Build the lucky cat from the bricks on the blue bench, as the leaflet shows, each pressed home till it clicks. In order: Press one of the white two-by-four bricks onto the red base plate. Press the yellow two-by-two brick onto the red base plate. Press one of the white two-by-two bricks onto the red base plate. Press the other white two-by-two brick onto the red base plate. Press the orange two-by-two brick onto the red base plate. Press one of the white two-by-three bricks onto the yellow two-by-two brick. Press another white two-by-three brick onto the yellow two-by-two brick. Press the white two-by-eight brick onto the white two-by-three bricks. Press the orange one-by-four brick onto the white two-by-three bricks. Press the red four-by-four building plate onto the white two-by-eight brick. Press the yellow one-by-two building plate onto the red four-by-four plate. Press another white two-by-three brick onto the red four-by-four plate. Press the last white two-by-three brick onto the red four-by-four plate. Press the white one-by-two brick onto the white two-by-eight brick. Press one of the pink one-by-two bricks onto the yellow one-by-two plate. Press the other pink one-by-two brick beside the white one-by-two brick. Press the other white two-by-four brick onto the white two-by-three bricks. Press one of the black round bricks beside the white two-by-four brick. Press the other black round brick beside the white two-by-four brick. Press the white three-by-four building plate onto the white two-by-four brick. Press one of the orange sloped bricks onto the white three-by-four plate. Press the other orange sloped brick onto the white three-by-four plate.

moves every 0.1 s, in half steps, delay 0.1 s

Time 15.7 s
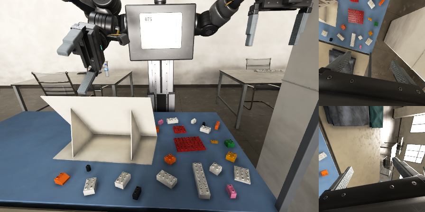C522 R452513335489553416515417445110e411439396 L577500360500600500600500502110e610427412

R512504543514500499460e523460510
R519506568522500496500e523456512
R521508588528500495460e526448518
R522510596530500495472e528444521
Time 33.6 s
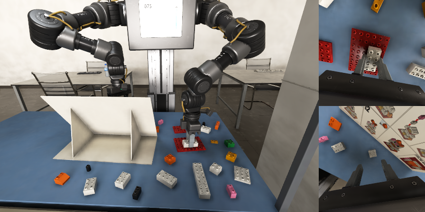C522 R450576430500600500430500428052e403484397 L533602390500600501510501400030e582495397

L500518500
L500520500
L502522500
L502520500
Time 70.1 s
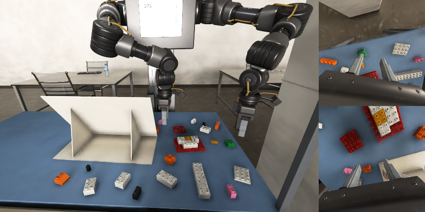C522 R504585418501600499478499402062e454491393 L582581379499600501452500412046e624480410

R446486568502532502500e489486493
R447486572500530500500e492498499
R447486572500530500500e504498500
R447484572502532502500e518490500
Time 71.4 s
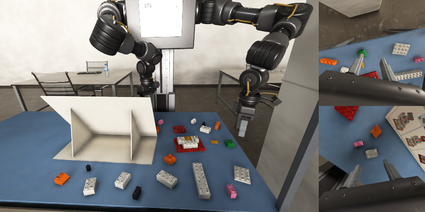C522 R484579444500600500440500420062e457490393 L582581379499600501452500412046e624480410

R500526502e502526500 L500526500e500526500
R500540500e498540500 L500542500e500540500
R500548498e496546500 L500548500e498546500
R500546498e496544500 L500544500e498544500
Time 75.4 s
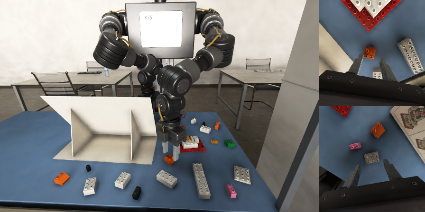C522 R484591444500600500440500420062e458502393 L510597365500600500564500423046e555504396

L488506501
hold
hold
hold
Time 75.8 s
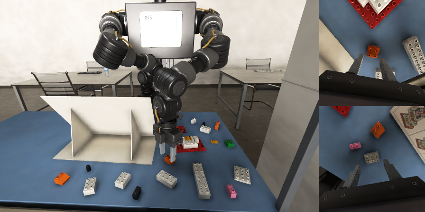C522 R484591444500600500440500420062e458502393 L507599365500600500564499423046e552505397

L502512500500498502500
L502526500
L504534500
L502530498
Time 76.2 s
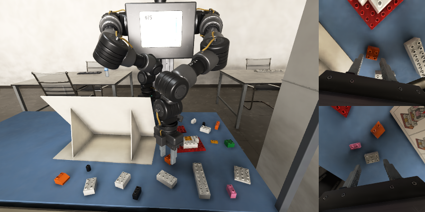C522 R484591445500600500440500420062e458502393 L508603365500600500565500424046e551508398

L500518500
hold
L500500500500500500500
hold
hold
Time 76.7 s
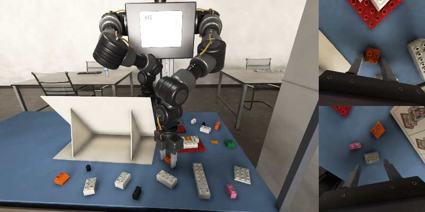C522 R484591445500600500440500420062e458502393 L508605365499600500565500424046e550509399

L498498500500500500460
L496496502500500500460
L496496502500500500460
L500498500500500500469
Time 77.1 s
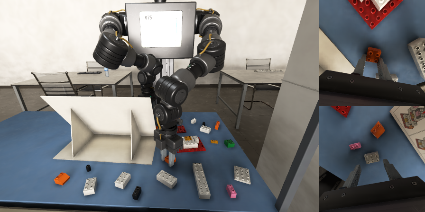C522 R484591444500600500440500420062e458502393 L507605365500600500565500424031e550508399

L500500500
hold
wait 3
L506488499
L514474501
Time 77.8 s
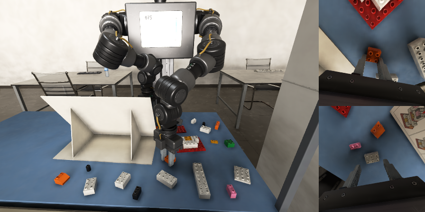C522 R484591445500600500440500420062e458502393 L507604365500600500565500424031e550508398

L523464506500506500500
L529462511500512500500
L536462515502518500500
L536466519502522500500e553474485
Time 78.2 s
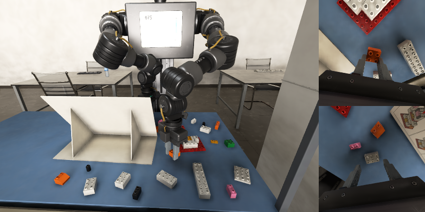C522 R484591444500600500440500420062e458502393 L512597366499600499560500420031e558505396

L529474527500528500500e545470486
L518484536500532500500e531472489
L508492541502532500500e520482494
L504498542502532500500
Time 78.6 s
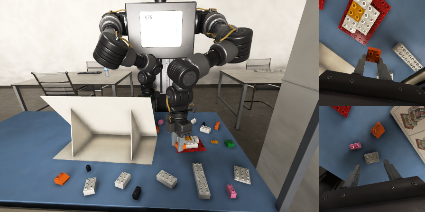C522 R484591444500600500440500420062e458502393 L518593373500600500542500409031e568500393

L504500542500534500500
L504500542500534500500
L504504542500532500500
L500510540500528500500
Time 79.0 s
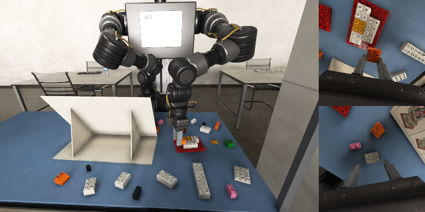C522 R484591444500600500440500420062e457502394 L518593383500600500516500401031e573499393

L495514533502520500500
L494514523502512500500
L495510511500506500500
L498504504
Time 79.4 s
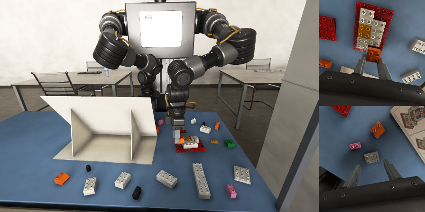C522 R484591445500600500440500420062e458502394 L518595388500600501506501400031e572501394

hold
hold
L500500500
L500504498
L500510498500496500500
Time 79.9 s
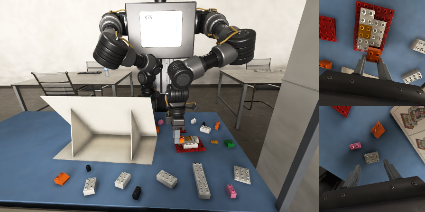C522 R484591445500600500440500420062e458502394 L518596388500600500506500400031e572501394

L500512500
L500512502
L500512502
L500512502
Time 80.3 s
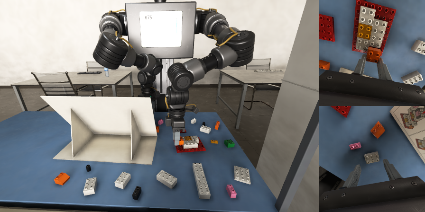C522 R484591444500600500440500420062e458502394 L518598388500600500508500400031e572503395

L500510502
L500510500
L500512500
L500510500
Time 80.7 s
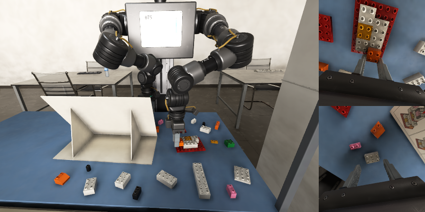C522 R484591444500600500440500420062e458502394 L518600388500600500507500400031e572504395

hold
hold
hold
L502500500
L502502500
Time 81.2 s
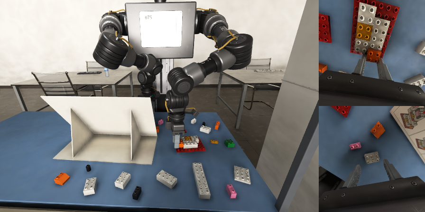C522 R484591445500600500440500420062e458502394 L518602388500600500507500400031e571505395

L502506500
L500506500
L500504500
hold
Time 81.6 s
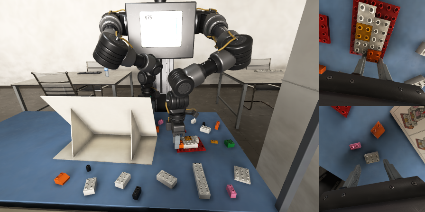C522 R484591444500600500440500420062e458502394 L518603388499600500507500400031e571506396

hold
L500504500
L500508500
L500512500
L500514500
L500514500
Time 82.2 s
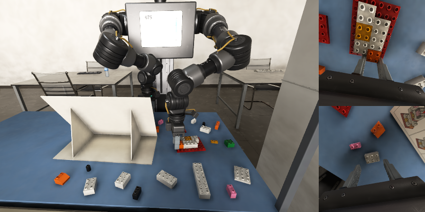C522 R484591445500600499440500420062e458502394 L518603388500600500508500400031e571506396

L500514502
hold
hold
L500500498500500500500
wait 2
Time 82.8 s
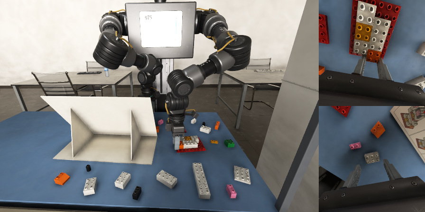C522 R484591444500600500440500420062e458502394 L518603387500600500508500400031e571506396

hold
L500502502500500500515
hold
hold
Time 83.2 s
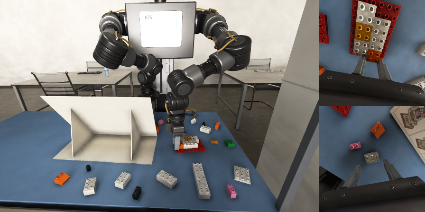C522 R484591445500600500440500420062e458502393 L518603388500600500508500400039e571506396

hold
hold
hold
L500486502500500502516
L505470506
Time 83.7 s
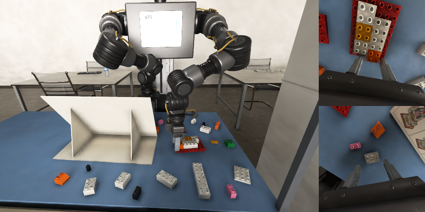C522 R484591445500600500440500420062e458502394 L518603388500600500508500400053e571506396

L515452509500494500500
L527444513500486500500e533458487
L547450526500478500500e551454489
L562466536500470500500e564468498
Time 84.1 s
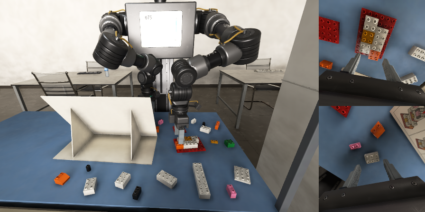C522 R484591445500600500440500420062e458502393 L523592391499600499517499401062e579498394

L565484544502466500500e560476502
L561498546502466500500e553484505
L555502547502466500500
L555502547500464500500
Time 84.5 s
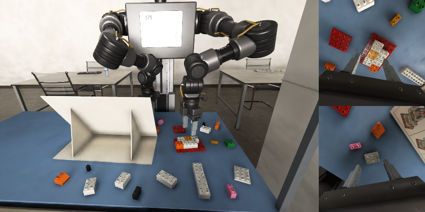C522 R484591445500600500440500420062e458502393 L536590401499600500541500409062e591495395

L555504549500464500500
L555504549502466500500
L555502547502466500500
L555502549500466500500
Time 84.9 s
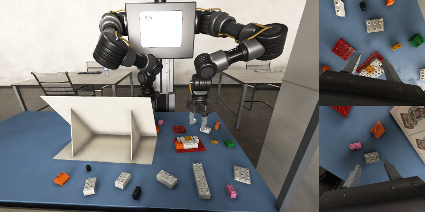C522 R484591445500600500440500420062e458502393 L546591409499600499560500420062e600498398

L553502549500466500500
L551500545500466500500
L542500538500474500500e538500520
L531500527500482500500
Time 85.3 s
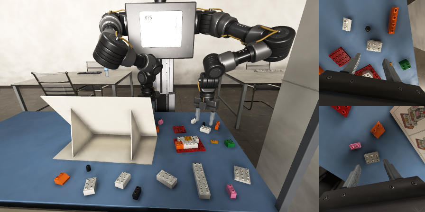C522 R484591445500600500440500420062e458502393 L558591420499600499579500439062e613500405

L515500513
hold
L498500500502500500500
hold
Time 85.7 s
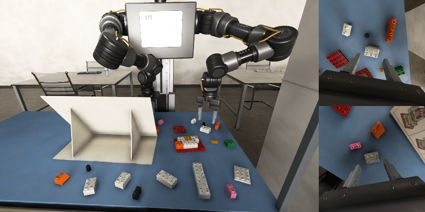C522 R484591444500600500440500420062e458502393 L560591422499600499582500442062e615499406

hold
R498508500
R498516500
R498524500
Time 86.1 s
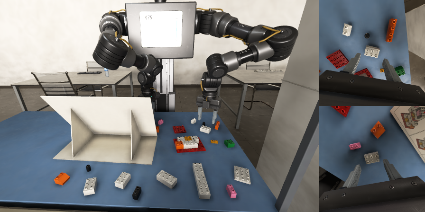C522 R484592445500600500441500420062e457503394 L560591422499600500582500442062e615499406

R498530500
R498532500
R500532500
R500532500
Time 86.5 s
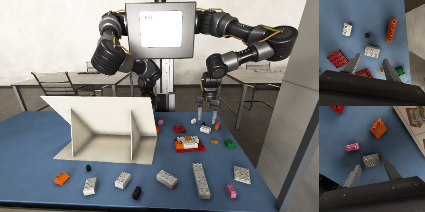C522 R483598445500600500440500420062e454508395 L560591422499600500582500442062e615499406

R500530498
R500524500
R500516500
hold
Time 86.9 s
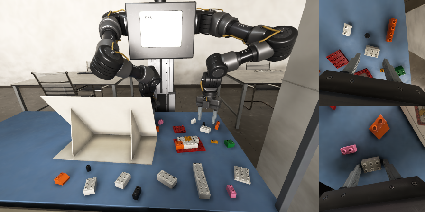C522 R483604444500600500440500420062e451512397 L560591422499600500582500442062e615499406

hold
R500500500
hold
R500500500500502500460
R500500500500502500460
R500500500500500500460
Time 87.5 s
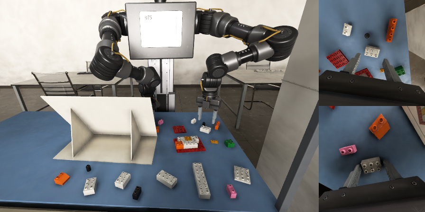C522 R483605444500600500440500420062e451513397 L560591422499600500582500442062e615499406

R500500500500500500460
R500500500500500500490
R500500500500500500490
R500500500500500500490
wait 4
R500478500
R502458498
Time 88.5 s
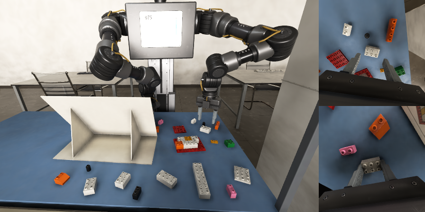C522 R484605444500600500440500420046e451513397 L560591422499600500582500442062e615499406

R514450483500494500500
R528456463500490502500
R539466444500488502500
R545474429502486500500
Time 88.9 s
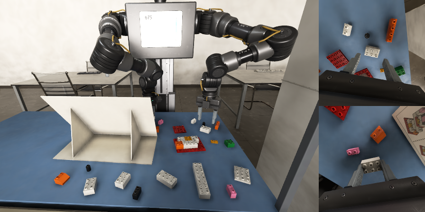C522 R486596440500600500443500418046e454505394 L560591422499600500582500442062e615499406

R549478425502484500500e500452484
R551478427500482500500e511454489
R555484428498480498500e518464494
R557492428500476498500
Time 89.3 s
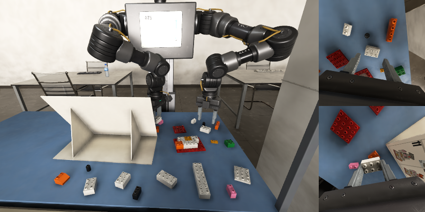C522 R497591425499600500453500412046e455495391 L560591422499600500582500442062e615499406

R557496430500474500500
R557496430500474500500
R559498430498472498500
R560498432498472498500
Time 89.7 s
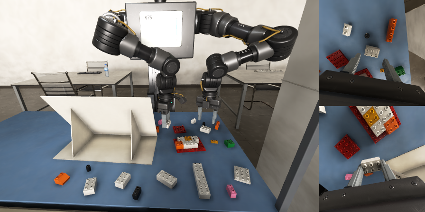C522 R509589411499600501470500405046e461490391 L560591422499600500582500442062e615499406

R559502442500470500500
R553508451500468500500e544510516
R550514455498468498500e538524518
R542518462498470498500e534530521
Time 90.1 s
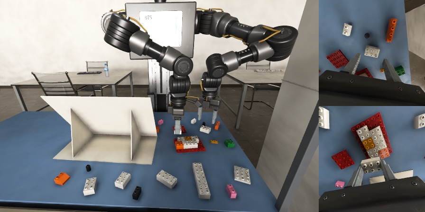C522 R523590397499600501494501400046e472490394 L560591422499600500582500442062e615499406

R531524471498478500500e532528521
R520528482498488500500e524530518
R511518491e511520509
R504506496500498498500
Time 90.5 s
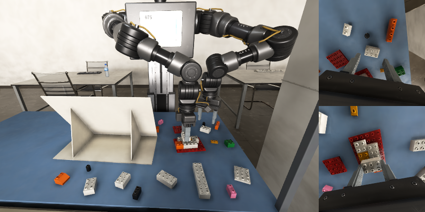C522 R529595391499600500508500400046e477495398 L560591422499600500582500442062e615499406

hold
hold
hold
R498504502
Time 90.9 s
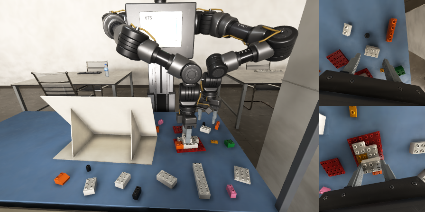C522 R529596391500600500508500400046e477496398 L560591422499600500582500442062e615499406

R496508500500502502500
hold
R498502500
hold
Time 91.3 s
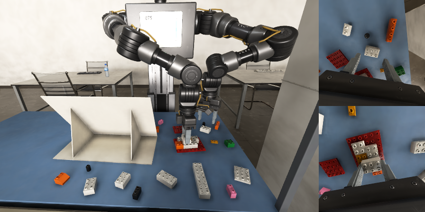C522 R529597391500600500508500400046e477497398 L560591422499600500582500442062e615500406

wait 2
R498502500500498498500
R498504498
R498506500
R500504500
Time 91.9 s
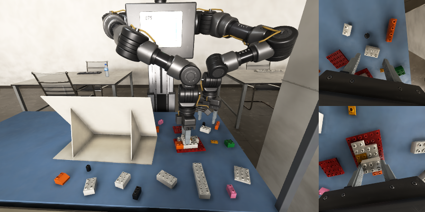C522 R528597391500600500508500400046e476497398 L560591422499600500582500442062e615500406

hold
hold
R500504502
hold
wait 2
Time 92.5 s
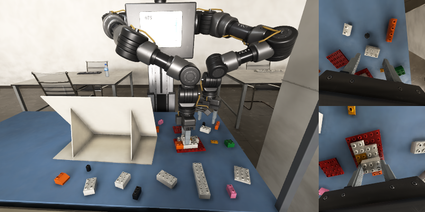C522 R528597391501600500508500400046e476497398 L560591422499600500582500442062e615500406

R500506502
hold
R502506502
R502506500
R500506500
R498506500
R498506502
hold
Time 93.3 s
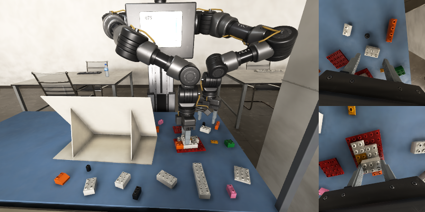C522 R528597391501600500508500400046e476497398 L560591422499600500582500442062e615500406

R498504504
hold
R500506502
R502506502
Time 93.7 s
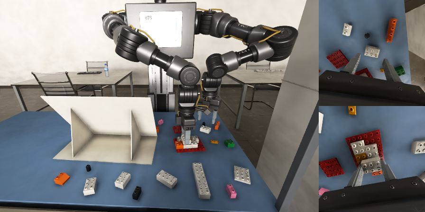C522 R528597391501600500508500400046e476497398 L560591422499600500582500442062e615500406

R504506500
hold
R502506496
R502506496
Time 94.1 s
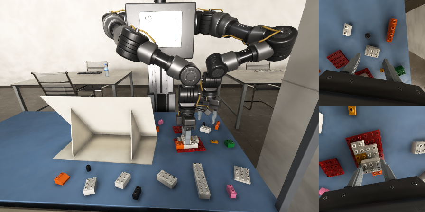C522 R529597391501600500509500400046e477497398 L560591422499600500582500442062e615500406

R499506494
R497504494
R495506494
R494506497
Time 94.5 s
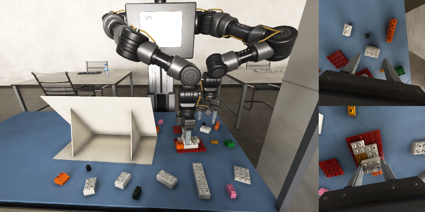C522 R529597390501600500509500400046e477497398 L560591422499600500582500442062e615500406

R492506497
R492506499
R492506503
hold
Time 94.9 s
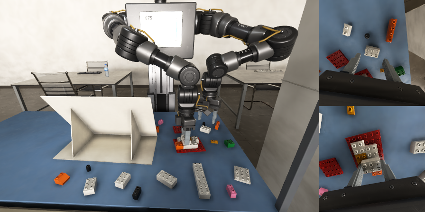C522 R528597390501600500508500400046e476497398 L560591422499600500582500442062e615500406

R497506506
hold
R499506506
R503506506
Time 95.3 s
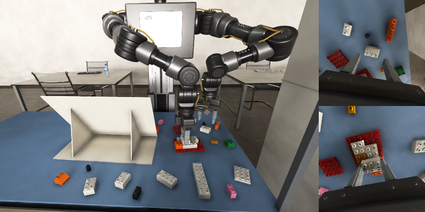C522 R528597391501600500508500400046e475497397 L560591422499600500582500442062e615500406

R505506506
R505506506
R506506503
R506506501
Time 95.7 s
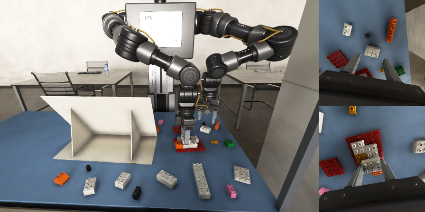C522 R528597391501600500508500400046e476497398 L560591422499600500582500442062e615500406

R506506497
hold
R502506496
R499506494
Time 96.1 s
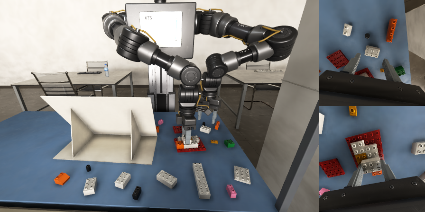C522 R529597391501600500509500400046e477497398 L560591422499600500582500442062e615500406

R499506492
R497506492
R495506492
R493506493
